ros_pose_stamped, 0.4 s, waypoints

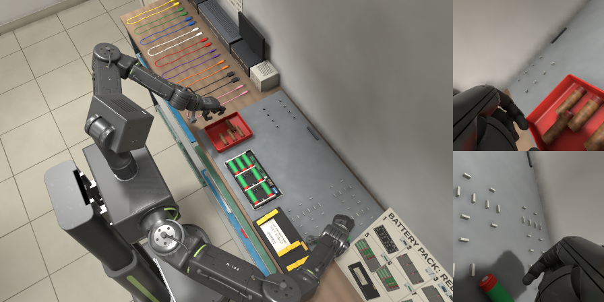R 581 -344 60, 20 -20 -96, 71 71 0, 14, tips 13 21 104, 13 58 105, 5 37 62, -8 34 56, -18 33 50. L 430 270 101, 10 -1 -99, -99 10 -10, 13, tips 14 -21 90, 14 -57 92, 5 -36 62, -9 -34 55, -18 -32 50. Base. Camera 103 -617 1370, 19 49 -85, 88 -47 -7
right_pose: {position: {x: 0.5806, y: -0.3442, z: 0.0599}, orientation: {x: 0.379, y: 0.915, z: -0.053, w: 0.132}}
right_gripper: {position: 0.0140}
right_thumb: {thumb_x: 0.0125, thumb_y: 0.0207, thumb_z: 0.1044}
right_index: {index_x: 0.0129, index_y: 0.0578, index_z: 0.1052}
right_middle: {middle_x: 0.0054, middle_y: 0.0369, middle_z: 0.0625}
right_ring: {ring_x: -0.0083, ring_y: 0.0336, ring_z: 0.0555}
right_little: {little_x: -0.0181, little_y: 0.0328, little_z: 0.0505}
left_pose: {position: {x: 0.4299, y: 0.2704, z: 0.1014}, orientation: {x: -0.671, y: 0.739, z: -0.039, w: 0.034}}
left_gripper: {position: 0.0127}
left_thumb: {thumb_x: 0.0141, thumb_y: -0.0214, thumb_z: 0.0901}
left_index: {index_x: 0.0143, index_y: -0.0572, index_z: 0.0915}
left_middle: {middle_x: 0.0053, middle_y: -0.0362, middle_z: 0.0621}
left_ring: {ring_x: -0.0086, ring_y: -0.0341, ring_z: 0.0553}
left_little: {little_x: -0.0182, little_y: -0.0323, little_z: 0.0503}
base: {forward: 0.0000, left: 0.0000, turn_left: 0.000}

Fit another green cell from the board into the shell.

right_pose: {position: {x: 0.5852, y: -0.3460, z: 0.0226}, orientation: {x: 0.382, y: 0.912, z: -0.055, w: 0.137}}
right_gripper: {position: 0.0142}
right_thumb: {thumb_x: 0.0127, thumb_y: 0.0202, thumb_z: 0.1049}
right_index: {index_x: 0.0130, index_y: 0.0580, index_z: 0.1056}
right_middle: {middle_x: 0.0054, middle_y: 0.0368, middle_z: 0.0625}
right_ring: {ring_x: -0.0077, ring_y: 0.0336, ring_z: 0.0552}
right_little: {little_x: -0.0180, little_y: 0.0328, little_z: 0.0505}
left_pose: {position: {x: 0.4299, y: 0.2705, z: 0.1014}, orientation: {x: -0.671, y: 0.739, z: -0.039, w: 0.034}}
left_gripper: {position: 0.0124}
left_thumb: {thumb_x: 0.0142, thumb_y: -0.0216, thumb_z: 0.0902}
left_index: {index_x: 0.0144, index_y: -0.0570, index_z: 0.0915}
left_middle: {middle_x: 0.0053, middle_y: -0.0362, middle_z: 0.0618}
left_little: {little_x: -0.0179, little_y: -0.0323, little_z: 0.0505}
base: {forward: 0.0000, left: -0.0001, turn_left: 0.000}
